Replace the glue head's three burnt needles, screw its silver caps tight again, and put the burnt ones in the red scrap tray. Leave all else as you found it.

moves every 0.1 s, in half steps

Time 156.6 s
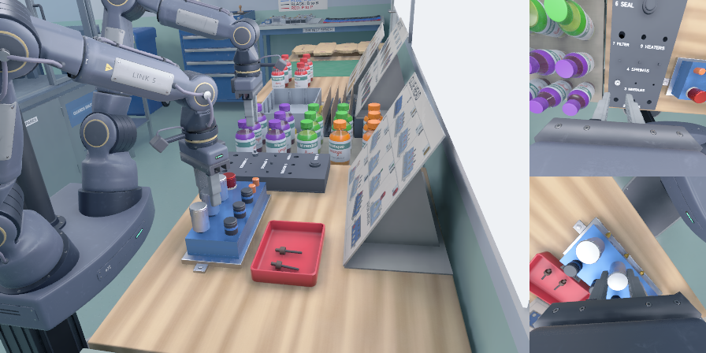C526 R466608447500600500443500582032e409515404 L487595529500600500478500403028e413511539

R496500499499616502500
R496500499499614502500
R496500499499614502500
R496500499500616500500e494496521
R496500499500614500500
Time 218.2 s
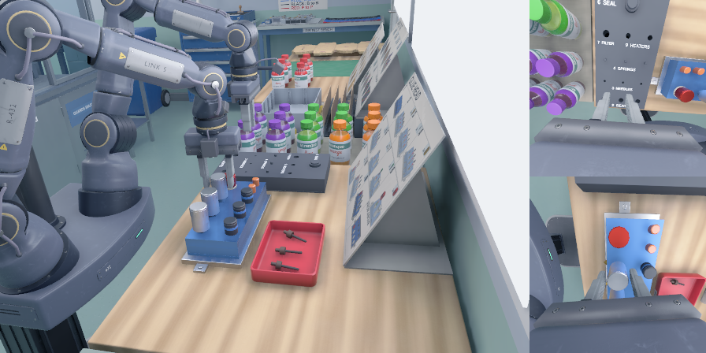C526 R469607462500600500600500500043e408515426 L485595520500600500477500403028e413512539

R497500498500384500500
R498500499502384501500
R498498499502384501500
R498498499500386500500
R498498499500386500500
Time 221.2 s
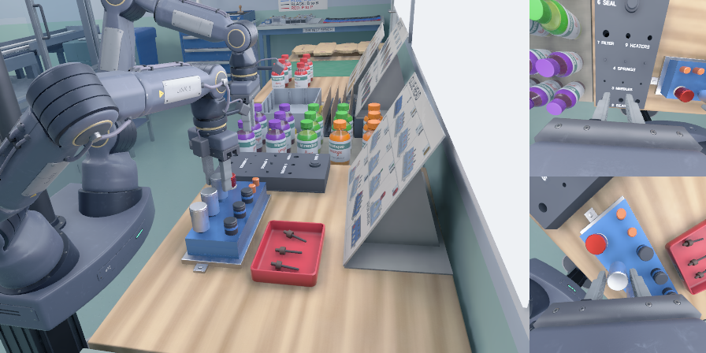C526 R469607462500600500573500432043e434538392 L485595520500600500477500403028e413512539

hold
R498498499500502500460
R498498499500502500460
R498500499500500500460
R498500499500500500463
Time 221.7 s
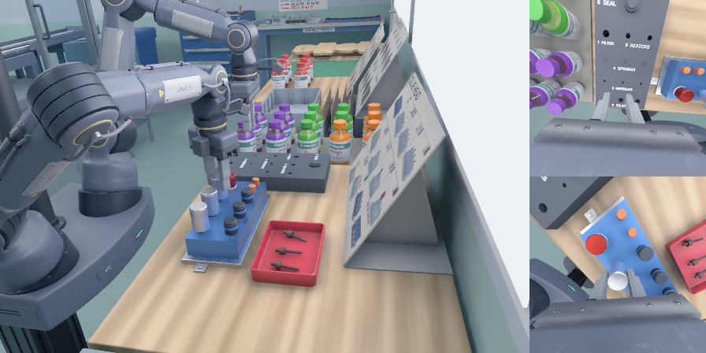C526 R469607462500600500573500432032e434538393 L485595519500600500477500403028e413512539

hold
hold
R496500499500506500500
R496500499500538500500
R496500499500574500500
R497500500500600500500
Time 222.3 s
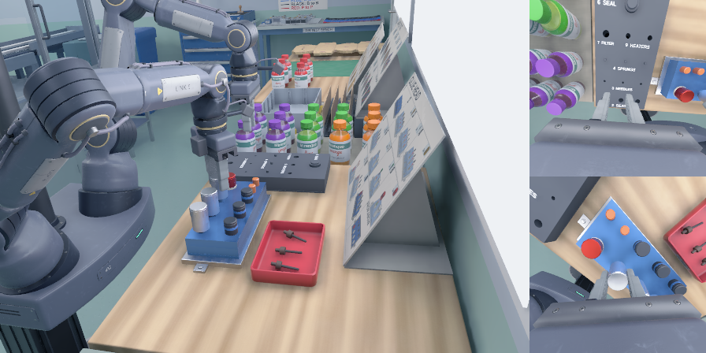C526 R469607462500600500553500415032e432536394 L485595520500600500477500403028e413512539

R498500499500612500500
R497500498500616500500
R497500498500616500500
R497500498500616500500e485480519
R497500498500616500500
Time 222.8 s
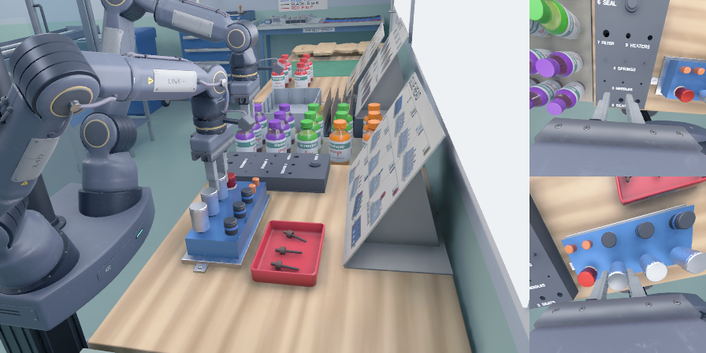C526 R469607462500600500454500411032e427529398 L485595520500600500477500403028e413512539

R497500498500614500500
R497500498500616500500
R497500498500614500500
R497500498500618500500
R497500498500616500500
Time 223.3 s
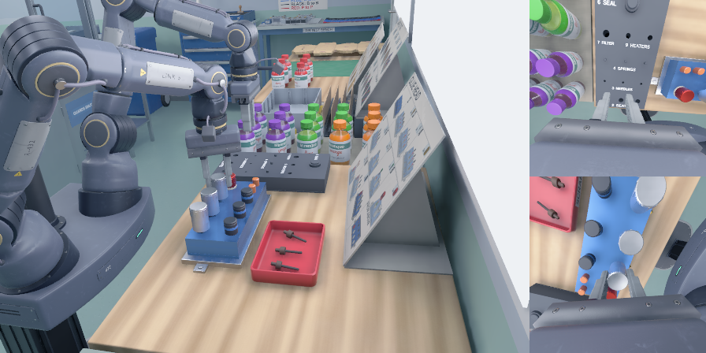C526 R469607462500600500400500494032e422523404 L485595520500600500477500403028e413512539

R497500498500616500500
R497500498500614500500
R497500498500614500500
R497500498500616500500
R497500498500618500500
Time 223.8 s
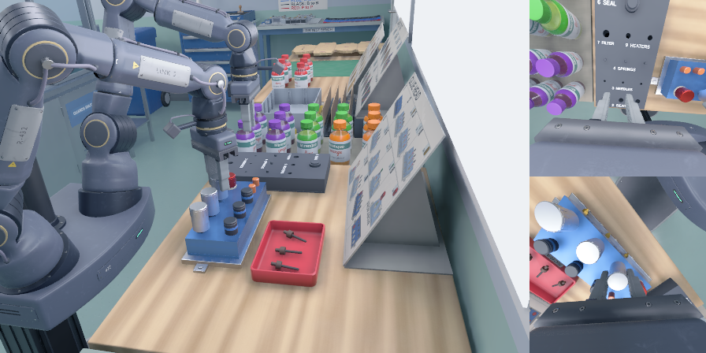C526 R469607462500600500445500584032e417519411 L485595520500600500477500403028e413512539

R497500498500614500500
R497500498500614500500
R497500498500614500500e488494521
R497500498500618500500
R497500498500614500500
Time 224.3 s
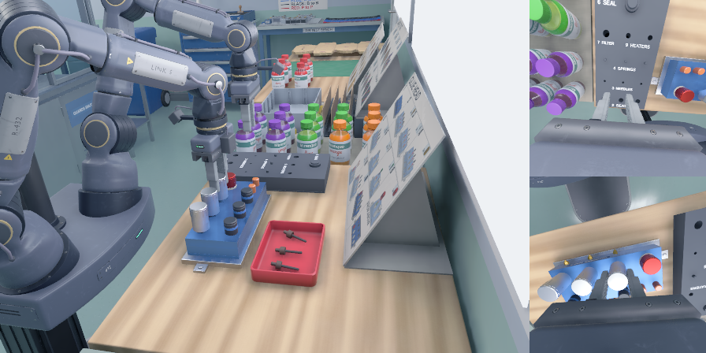C526 R469607462500600500545500590032e413517417 L485595520500600500477500403028e413512539

R497500498500614500500
R497500498500614500500
R497500498500614500500
R497500498500614500500
R497500498500616500500
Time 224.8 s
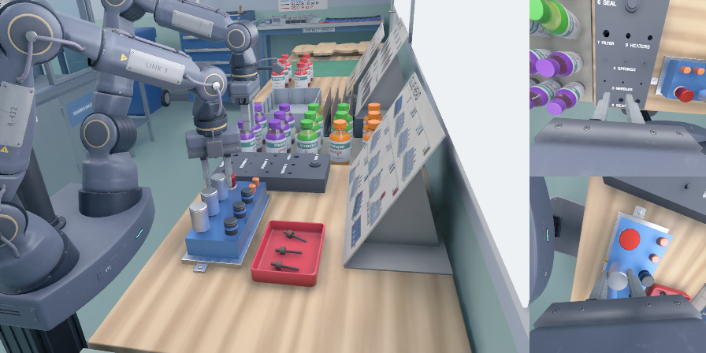C526 R469608462500600500600500507032e408515425 L485595520500600500477500403028e413512539

R497500498500614500500
R497500498500610500500
R497500498500594500500
R497500498500568500511
R497500498500538500500
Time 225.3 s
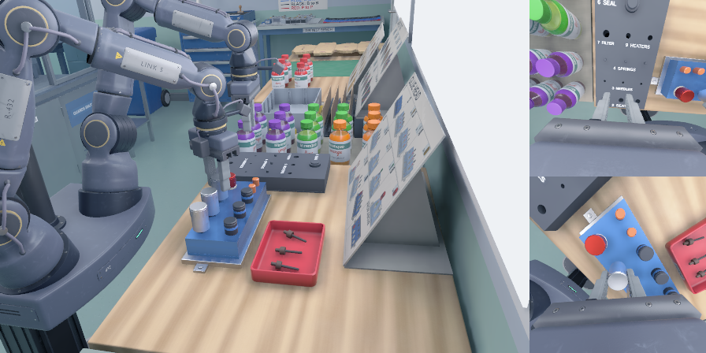C526 R469608462500600500569500427032e405514433 L485595520500600500477500403028e413512539

hold
R498500499500502500500
R497498500500494500500
R497498500500460500500
R498498499500424500500
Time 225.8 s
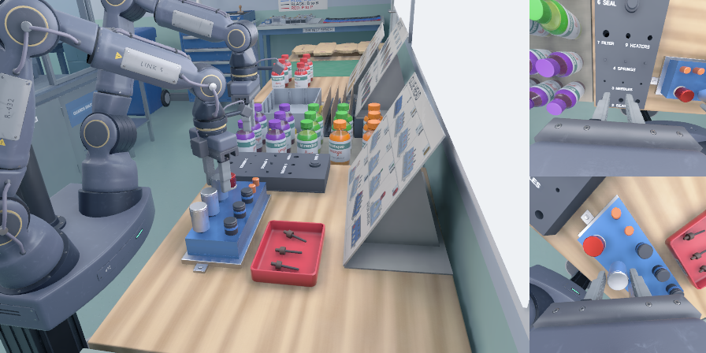C526 R469608462500600500572500431043e405515433 L485595520500600500477500403028e413512539

R498498499500400500500
R498498499500388500500
R498498499501384498500
R498498499501386498500
R496500499500388500500
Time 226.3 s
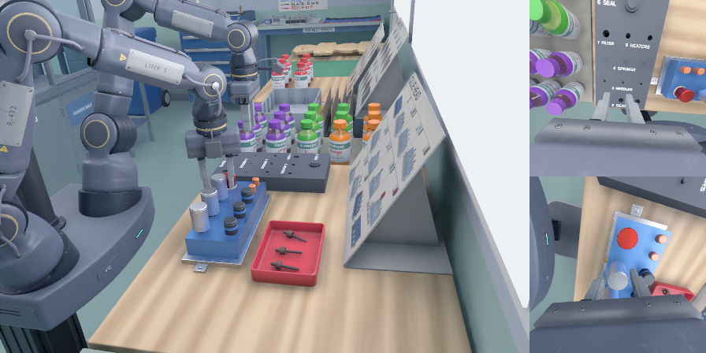C526 R469608462500600500598500522043e409515424 L485595520500600500477500403028e413512539

R496500499500386500500
R498500499500384500500
R498498499500386500500
R498498499500384500500e525512466
R498498499500384500500
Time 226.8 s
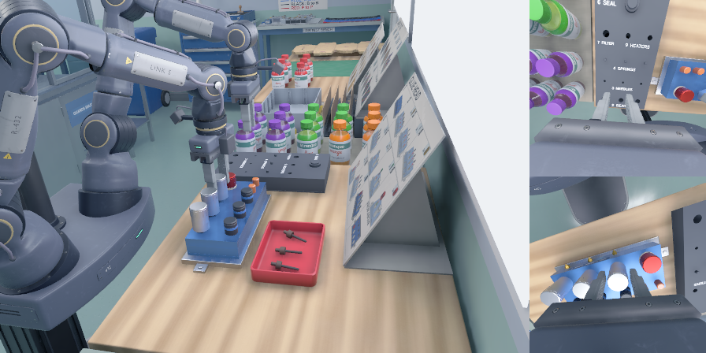C526 R469608462500600500531500595043e413517416 L485595520500600500477500403028e413512539

R498500499500384500500
R497500500500382500500
R497498498500384500500
R497498498500384500500
R498500499500386500500
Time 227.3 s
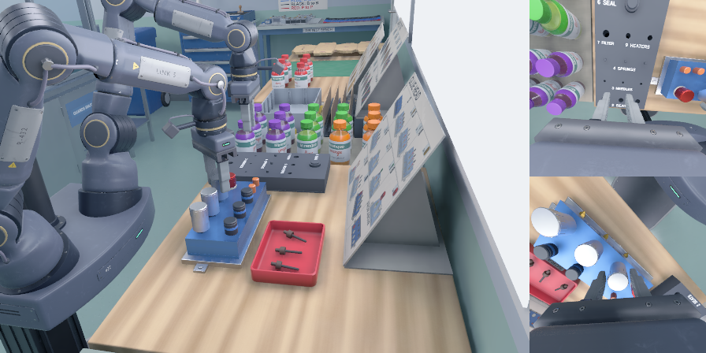C526 R469608462500600500434500575043e418520409 L485595520500600500477500403028e413512539

R497500500500384500500
R498498499500384500500
R498498499500386500500
R498500499500386500500
R497500500500384500500
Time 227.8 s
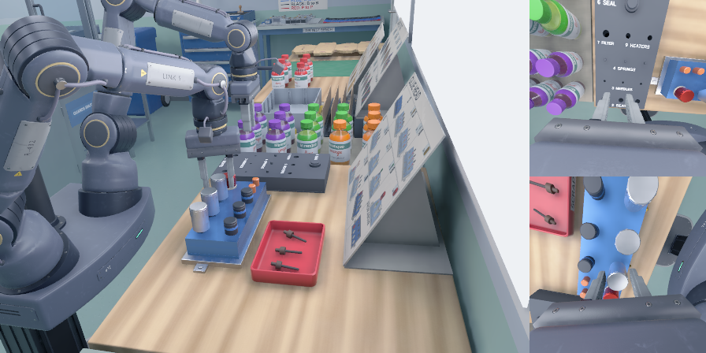C526 R469608462500600500402500480043e423524403 L485595520500600500477500403028e413512539

R497498498500384500500
R498498499500384500500
R498500499500384500500
R497500500500386500500e524528476
R496500499500384500500
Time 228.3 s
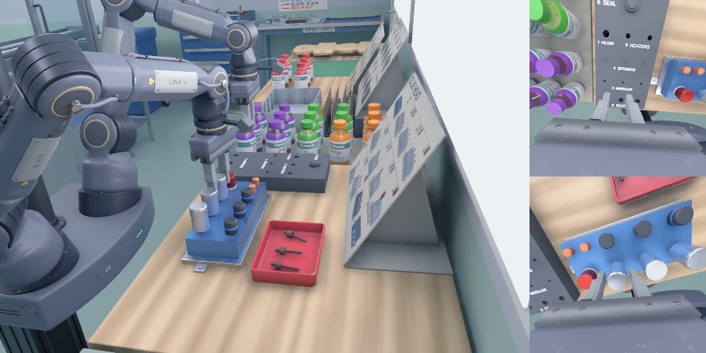C526 R469608462500600500468499405043e428530398 L485595520500600500477500403028e413512539

R498498499501384498500
R498498499500386500500
R498498499500390500500
R497500500500408500500
R498500499500430500500
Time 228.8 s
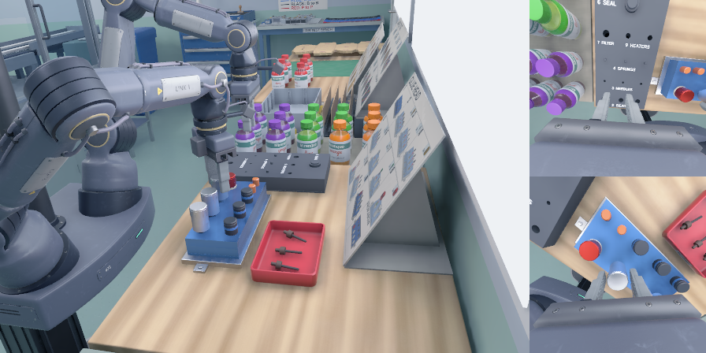C526 R469608462500600500561500420043e433537393 L485595520500600500477500403028e413511539

R497500500500462500500
R498498499
R497498498500498500500
R498498499500500500460
R497498500500500500460
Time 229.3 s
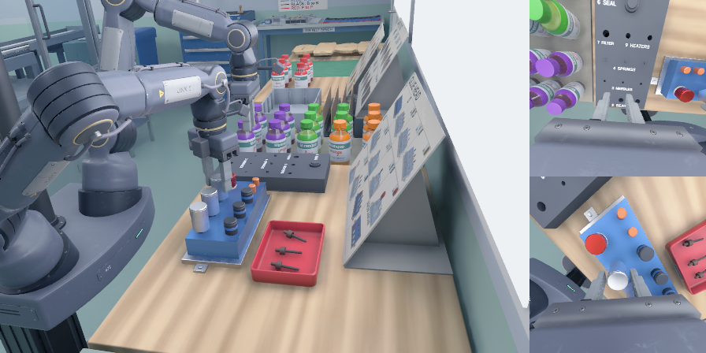C526 R469608462500600500573500432043e434538393 L485595520500600500477500403028e413511539

R497500500500500500460
hold
R498498499500500500465
hold
hold
hold
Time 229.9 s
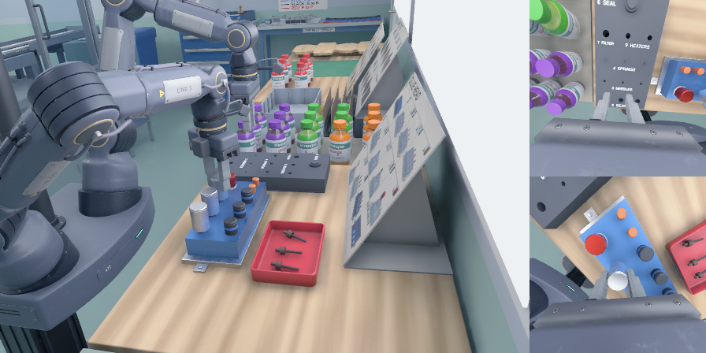C526 R469608462500600500573499432032e434538393 L485595519500600500477500403028e413511539

R497498500502548501500
R497500500502594501500
R497500500500614500500e484478513
R497500500500616500500
R498500499500614500500
